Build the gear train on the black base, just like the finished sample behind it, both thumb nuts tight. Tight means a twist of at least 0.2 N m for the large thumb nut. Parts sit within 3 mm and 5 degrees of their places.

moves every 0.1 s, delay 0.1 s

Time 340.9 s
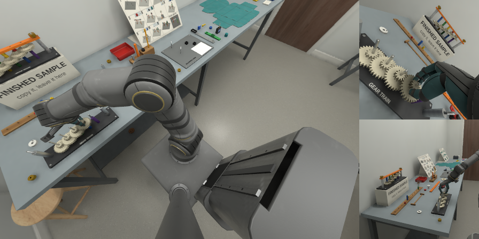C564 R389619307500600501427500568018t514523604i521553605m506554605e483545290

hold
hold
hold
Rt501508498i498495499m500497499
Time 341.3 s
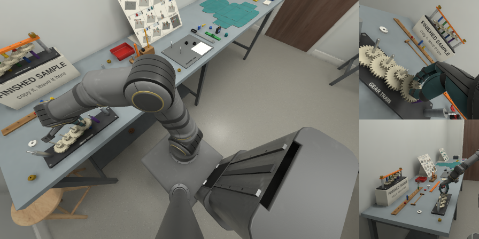C564 R389619307500600501427500568018t514523604i521553605m506554605e483545290

R500499501t500501500i500499500m500499500
R500498501t500499500i500501500m500501500
Rt500499500i500501500m500502500
R501497501t500499500i500502500m500502500
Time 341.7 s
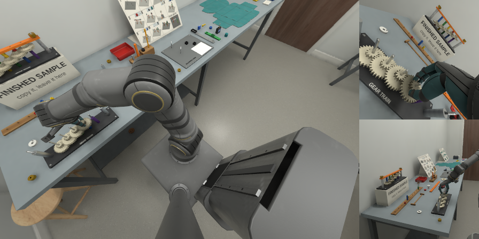C564 R388619307500600501427500568022t514520604i521554606m506555605e483545290

R501495501t500498500i500503500m500503500
R501484501t500492499i500511499m500509499
R501471502t499492500i499510499
R506458510t499496500i499507500m500506500
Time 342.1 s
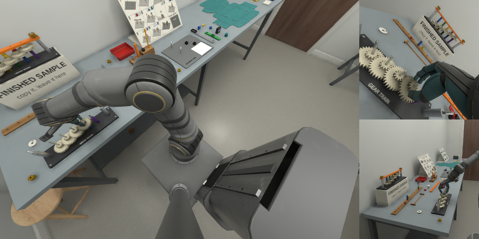C564 R389617307500600501427500568032t514516604i521561605m506561605e484545290

R513453521i499502500
R523462537
R531477549500501500500i500499500m500499500
R537492558
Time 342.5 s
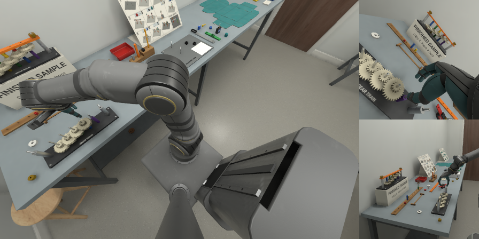C564 R394604315500600501427500568038t513514604i520565605m506565605e491543286

R540500562
R541503564
R541504565
R541504565
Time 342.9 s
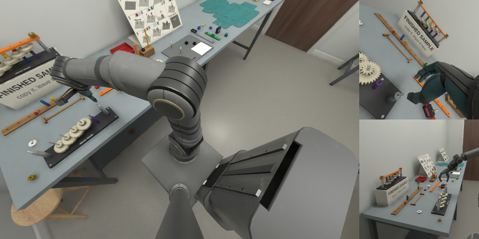C564 R405604331500600500427500569037t513514604i520564605m506564605e496542284

R541505565
R541505565500501500500
R541505565
R541505565
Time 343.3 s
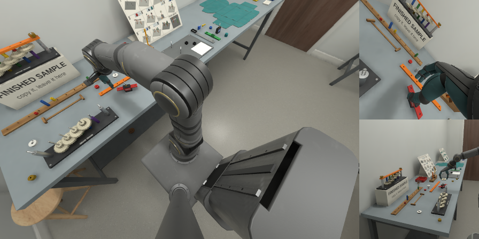C564 R419606353500600500428500569037t513514604i520564605m506564605e497542286

R541505565
R541505564
R541505564
R541505564
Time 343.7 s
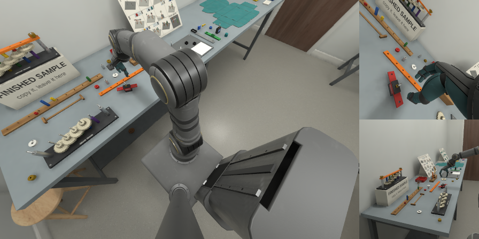C564 R432607372500600500428500569037t513514604i520564605m506564605e495543293

R541505564500501500500
R541505564
R541505564
R541505564
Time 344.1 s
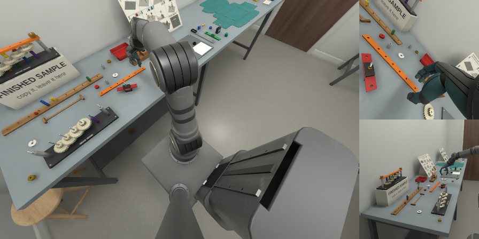C564 R445609392500600499428500570037t513514604i520564605m506564605e493546305

R541506564
R540512562
R537520558501501500500
R529534546
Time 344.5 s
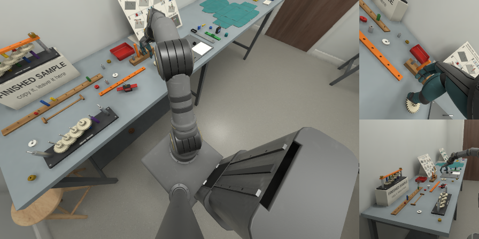C564 R457612410500600499428500570037t513514604i520564605m506564605e494553319

R521543532
R512540518
R506529508
R502516503
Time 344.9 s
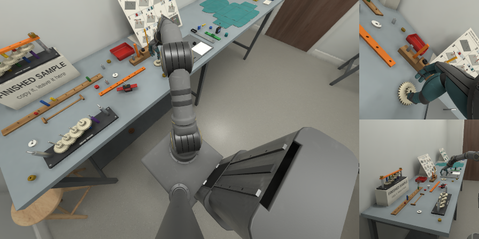C564 R462623418500600500429500570037t513514604i520564605m506564605e495560327

hold
hold
hold
hold
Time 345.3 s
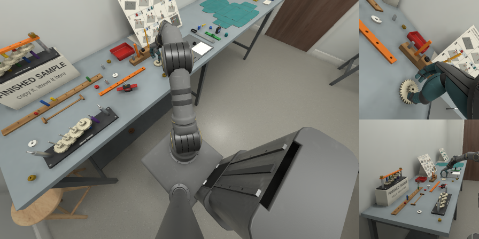C564 R463625419500600500429500570037t513514604i520564605m506564605e495560327

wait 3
R500500500
hold
hold
R502508505500493500500
R504516509500488500500
R504521510500488500500
R503519507
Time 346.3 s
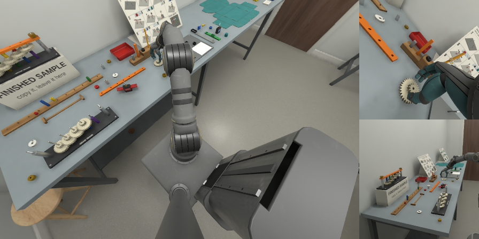C564 R463629421500600500423500564037t513514604i520564605m506564605e496563331

R501513503
hold
hold
hold
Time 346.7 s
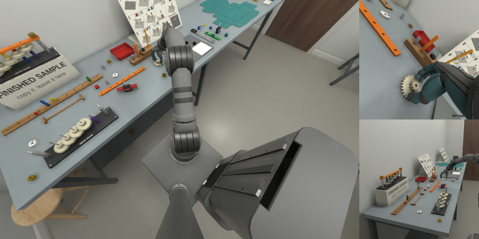C564 R464632421500600500421500562037t513514604i520564605m506564605e497565333

hold
Rt500502500i500497500m500497500
Rt500505500i500495500m500495500
Ri500495500
Rt500504500i500495500m500495500
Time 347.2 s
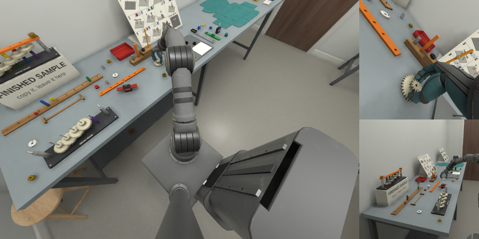C564 R464632421500600500421500562030t513517604i520560605m506560605e497565333

Rt500504500i500495500m500495500
Ri500495500m500495500
Rt500504500i500495500m500495500
Rt500499500i500494500m500499500
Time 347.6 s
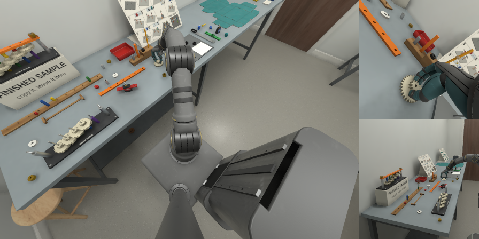C564 R464632421500600500421500562023t513520604i520555606m506555606e497565333

Rt500503499i499498499m500499499
Rt501510498i499497499m500496498
Rt501516496i499496498m499494497
Rt501512498i499496499m499495499
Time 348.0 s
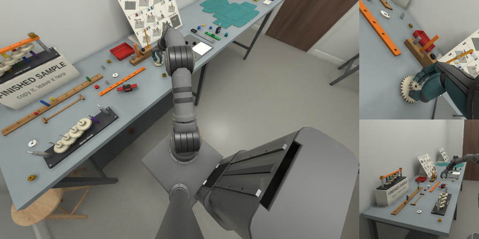C564 R464632421500600500421500562020t513522604i520554605m505555605e497565333

R500499500i499494498m500494498
R500494500m500494498
R499486499t501511497
R494473491500501500500m500494498
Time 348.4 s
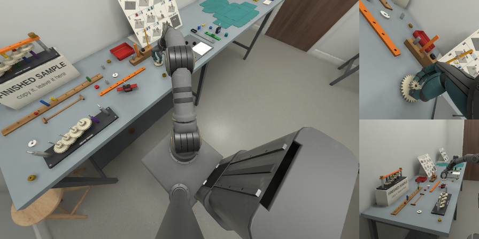C564 R464631421500600500421500562019t513522604i520553605m505554605e497565332

R487463479500502500500
R477463463500503500500t501512497
R469470450500504500500i499493498
R464478441499504500500t501514496m500493498
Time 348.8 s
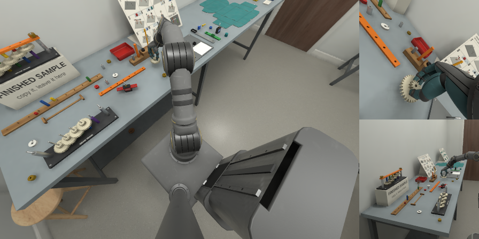C564 R458621413500600500423500564019t513522604i520553605m505554605e495556323

R462483437499505500500t501515496i498492498
R462484435499505500500m500493497
R462485434500504499500
R461485434500504500500
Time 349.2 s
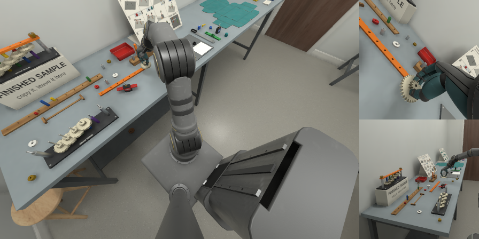C564 R446615393500600500427500568018t513523604i520553605m505553605e494547307

R461485435500504500500
R461485435499504500500
R461485435499504500500
R461485435499505500500
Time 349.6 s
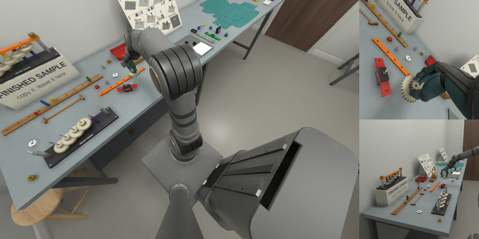C564 R435611376500600500429500571018t513523604i520553605m505553605e494544297

R461485435499505500500
R461484436499505500500
R461484436500505500500
R461485436500505500500
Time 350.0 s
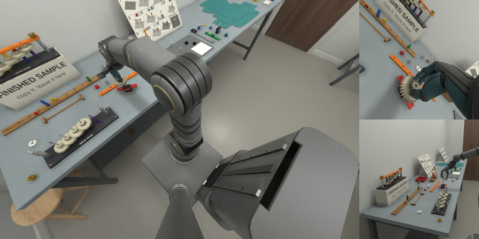C564 R421606354500600500433500574018t513523604i520553605m505553605e498542285

R461485435500505500500
R461485435500505500500
R461485435499505501500
R461486436499504501500
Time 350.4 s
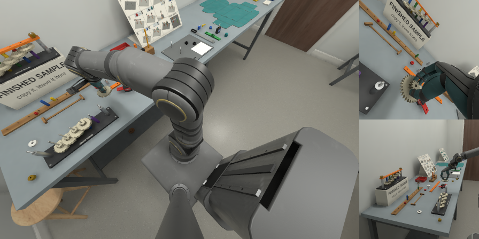C564 R409602334501600500437500578018t513523604i520553605m505553605e498542283

R462490437499504501500
R468506447500504500500
R475523459500504500500t500515495
R485528475
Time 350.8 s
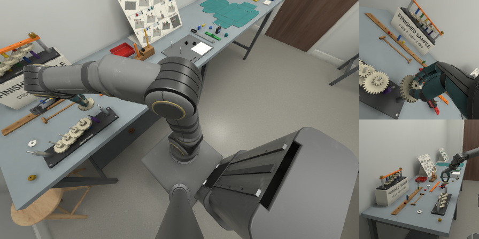C564 R398602317501600500441500580018t513523604i520553605m505553605e492542285

R492524487
R497514495
hold
hold
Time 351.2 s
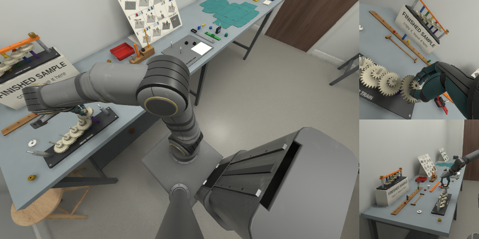C564 R396608313500600500442500581018t512523604i520553605m505554605e490543286

hold
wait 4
R500501502
R499503502502501501500
R499505502503501501500
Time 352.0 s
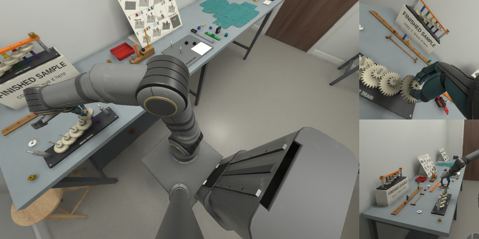C564 R396609314500600500442500581018t512523604i520553605m505554605e490543287

R499506501
R500507501
R500507501
R500507501
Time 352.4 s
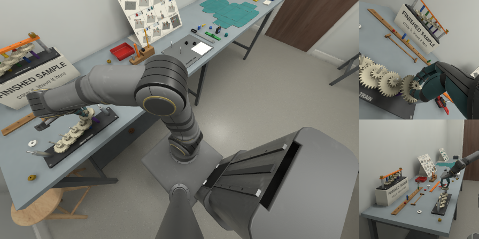C564 R396611314500600503442498582018t512523604i520553605m505554605e489543287

R500506501
R500506501
R501507501
R501507501
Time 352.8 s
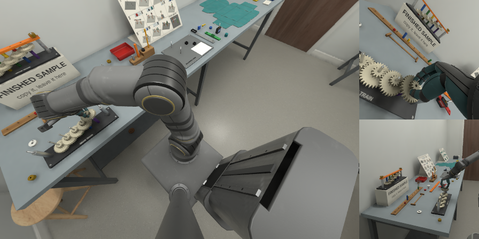C564 R396613314500600503442498582018t512523604i520553605m505554605e488543287

R500507501
R500507501
R500507501
R500507501
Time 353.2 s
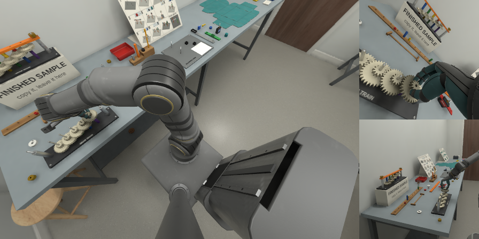C564 R396615314500600503442497582018t512523604i520553605m505554605e488543288

R500507501t502514496
R500506501
hold
hold
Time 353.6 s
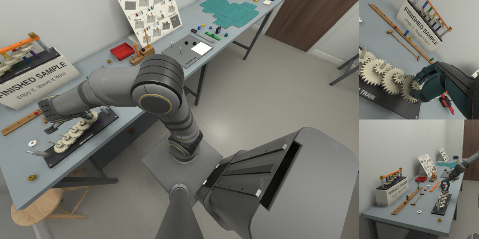C564 R396617314500600503442497582018t512523604i520553605m505554605e487544288

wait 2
R500499501t501507499i499496499m500496499
R500498501t499500500i500499500m500499500
Rt500499500i500501500m500501500
R501498501t500499500i500502500m500502500
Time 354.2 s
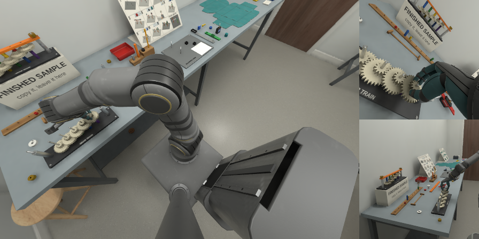C564 R396617314500600503442497582020t512521604i520554606m505554605e487544288

R501498501t500499500i500503500m500503500
R501495501t500498500i500503500m500503500
R500484501t500492500i500510500m500509500
R500474501t501494500i500508500m500507500
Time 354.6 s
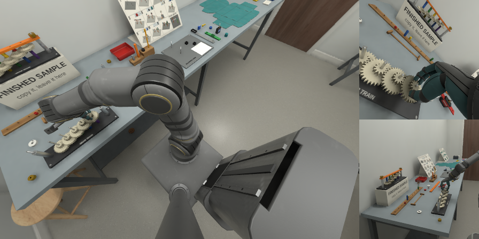C564 R396616314499600503442497582026t512519604i520557606m505558605e488543288

R500475501t501496500
hold
hold
hold
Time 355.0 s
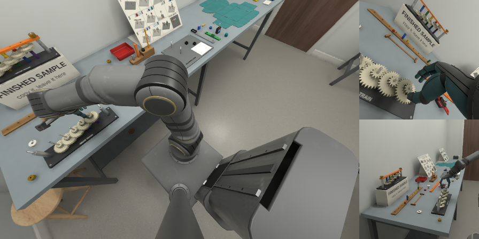C564 R396610314499600503442497582037t513514604i520564606m505564605e489543287

hold
hold
B503499500
B513498500
R500500501 B527495500
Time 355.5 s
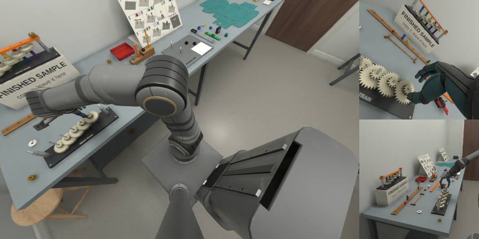C564 R396609314499600503442497582038t513514604i520565606m505564605e488543288

B541493500
B552490500
B559489500
B562488499
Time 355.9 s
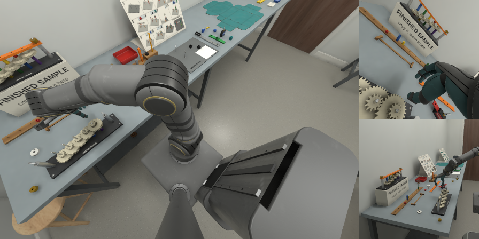C564 R396610318499600503440497580038t513514604i520565606m505564605e488544296

B561489499
B557490500
B549491500
B537493500
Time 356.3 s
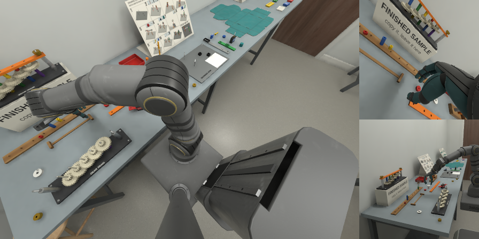C564 R398609312500600503441498580038t513514604i520565606m505564605e491543289

B523496500
hold
hold
hold
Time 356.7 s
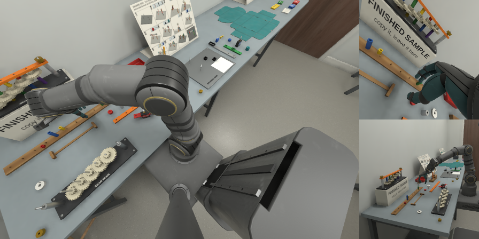C564 R399610311500600503440498580038t513514604i520565606m505564605e493543285

hold
hold
hold
R500491507500498500500t500501500i500498500m500499500
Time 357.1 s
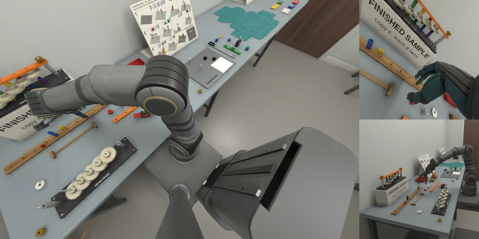C564 R399609311499600503440497580038t513514604i520565606m505564605e493543286

R499485516499496500500t500505500i500494500m500495500
R497491532499494500500
R496504546499492500500t500505500i500495500m500495500
R495517556499491500500t499500500i500498500m500499500
